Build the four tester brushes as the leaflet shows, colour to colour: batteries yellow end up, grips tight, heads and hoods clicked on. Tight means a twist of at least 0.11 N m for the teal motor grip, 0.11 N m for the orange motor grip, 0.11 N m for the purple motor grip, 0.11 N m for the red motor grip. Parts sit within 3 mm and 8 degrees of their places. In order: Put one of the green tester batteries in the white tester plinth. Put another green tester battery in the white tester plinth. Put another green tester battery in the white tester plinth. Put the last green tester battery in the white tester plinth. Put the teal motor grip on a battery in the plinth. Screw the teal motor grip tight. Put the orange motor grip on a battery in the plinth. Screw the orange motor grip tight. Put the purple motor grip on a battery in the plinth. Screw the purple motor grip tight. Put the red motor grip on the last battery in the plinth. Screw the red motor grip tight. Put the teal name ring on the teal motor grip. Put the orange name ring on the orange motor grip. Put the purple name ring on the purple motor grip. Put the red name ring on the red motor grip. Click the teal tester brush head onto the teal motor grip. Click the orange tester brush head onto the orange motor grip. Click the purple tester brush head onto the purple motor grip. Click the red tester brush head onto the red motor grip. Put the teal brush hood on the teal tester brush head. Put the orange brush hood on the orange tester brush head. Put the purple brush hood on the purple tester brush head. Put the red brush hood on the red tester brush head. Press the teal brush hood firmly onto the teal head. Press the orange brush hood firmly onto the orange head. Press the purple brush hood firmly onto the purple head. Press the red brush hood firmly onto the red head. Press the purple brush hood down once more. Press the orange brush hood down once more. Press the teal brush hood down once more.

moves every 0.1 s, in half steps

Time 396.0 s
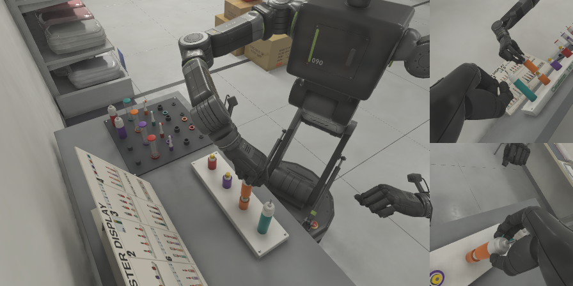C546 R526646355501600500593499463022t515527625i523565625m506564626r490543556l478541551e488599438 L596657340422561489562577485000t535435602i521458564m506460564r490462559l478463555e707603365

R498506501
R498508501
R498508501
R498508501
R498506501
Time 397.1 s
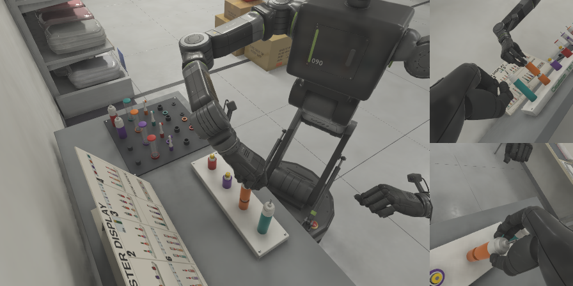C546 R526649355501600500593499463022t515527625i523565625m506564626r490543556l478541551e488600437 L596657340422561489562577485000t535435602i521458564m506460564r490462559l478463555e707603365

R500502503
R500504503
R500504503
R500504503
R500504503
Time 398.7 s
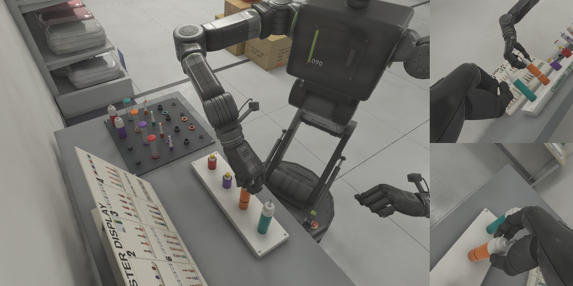C546 R525651355500600500560500420022t515527625i524565625m506564626r490543556l478541551e482596446 L596657340421561489562577485000t535435602i521458564m506460564r490462559l478463555e707603365

R498502501499570498500e493470513
R498502501500568500500e497480503
R498502501500568500500
R498502501500570500500
R500502503500570500500
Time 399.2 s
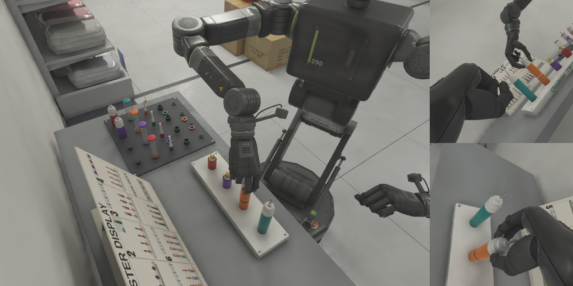C546 R524651355501600500502500400022t514527625i523565625m506564626r490543556l478541551e481592447 L596657340421561489562577484000t535435602i521458564m506460564r490462559l478463555e707603365

R500502503501570502500
R500502503501568502500
R498502501500568500500e527504457
R498502501500568500500e530502452
R498502501501568502500e535504448
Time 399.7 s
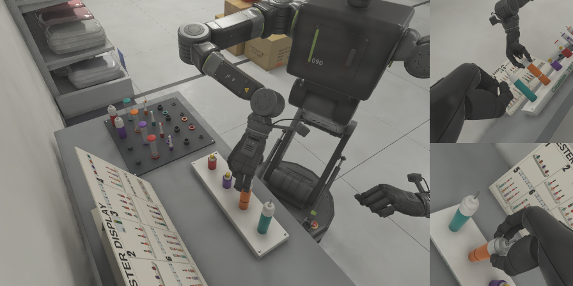C546 R524651356501600499444500417022t514527625i523565625m506564626r490543556l478541551e487593438 L596657340421561489562577484000t535435602i521458564m506460564r490462559l478463555e707603365

R498502501501570502500e539510447
R500500503501570502500e542510450
R500500503501570502500e543512452
R498500501502568499500e545514453
R498500501502566499500t503516495e544504456
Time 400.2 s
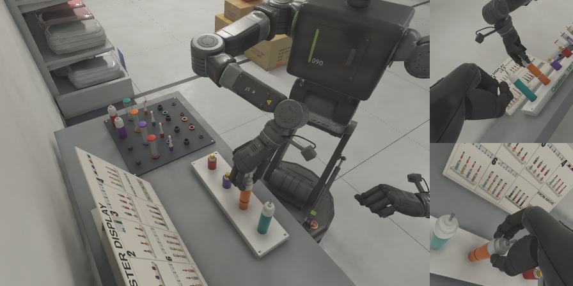C546 R524651356500600499406500466022t513527625i523565625m506564626r490543556l478541551e497596426 L596657340421561489562577485000t535435602i521458564m506460564r490462559l478463555e707603365

R498500501501554502500e537488462
R500500503501540502500e528480472
R500500503500522500500e516486485
hold
hold
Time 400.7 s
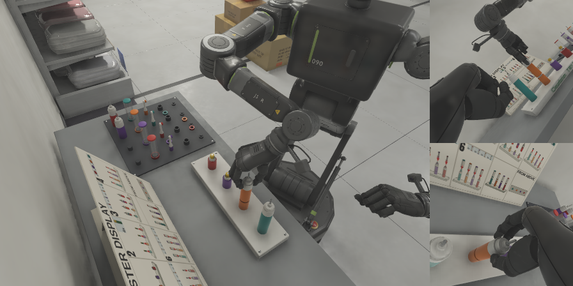C546 R524651357499600499400499496022t514527624i523565625m506564626r490543556l478541551e503593420 L596657340422561489562577484000t535435602i521458564m506460564r490462559l478463555e707603365

hold
R498500501t503512497i499495499m500494498
Rt501504499i500498499m500498499
Rt500499500i500501500m500501500
Rt500499500i500501500m500501500
Rt500499500i500502500m500502500
Rt500498500i500503500m500503500
Rt500495500i500506500m500508500r500499501l500499501
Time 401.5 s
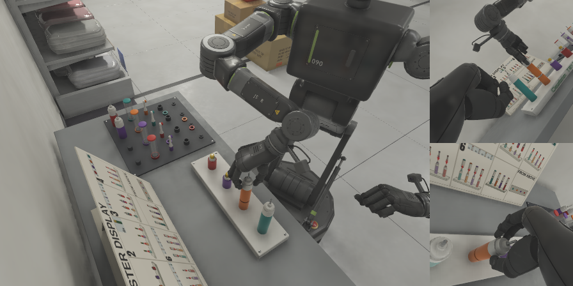C546 R524652357500600500400500496029t514524624i524568625m506567626r490543556l478541551e503593420 L596657340421561489562577485000t535435602i521458564m506460564r490462559l478463555e707603365

Rt501493500i500507501m500509500r500499502l500499504
Rt501495500r500498506l500499503
Rt501498500i500503500m501503500r500499504l501499506
Rr500499506
Rr500499505l501499504
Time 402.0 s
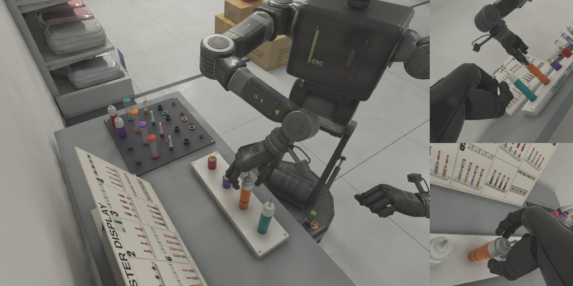C546 R524652357500600500400500496042t515518624i524575625m506575626r490541563l479539558e503593420 L596657340422561489562577485000t535435602i521458564m506460564r490462559l478463555e707603365

R500498503500498500500r500499503
R500498503500488500500r500500502
R497498503500476500500
R497498503500464500500
R498498504500450500500
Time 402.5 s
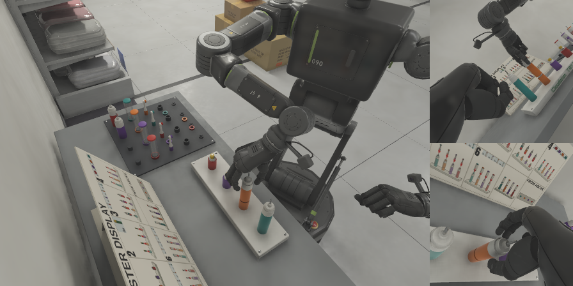C546 R524652357500600500403500475042t515518624i524575625m507575626r490540566l479539559e500592422 L596657340422561489562577485000t535435602i521458564m506460564r490462559l478463555e707603365

R500498503500428500500e457482543
R500498503500408500500e447478559
R500498503499398498500e443482570
R500496503499394498500e446488573
R500496503499392498500e453492569
